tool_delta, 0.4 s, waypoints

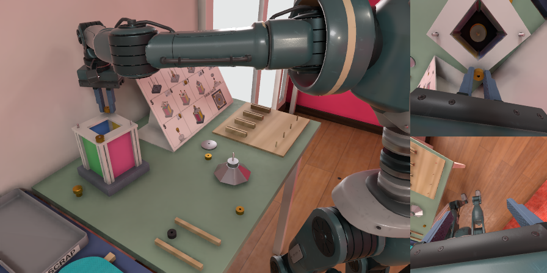R 580 231 911, 0 100 0, 99 0 15, 110. L -283 436 804, 0 100 0, -99 0 13, 20. Base. Camera 614, 0 55 83, 100 0 0

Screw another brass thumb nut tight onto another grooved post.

R500500500 L501500504500500500491 B500500500
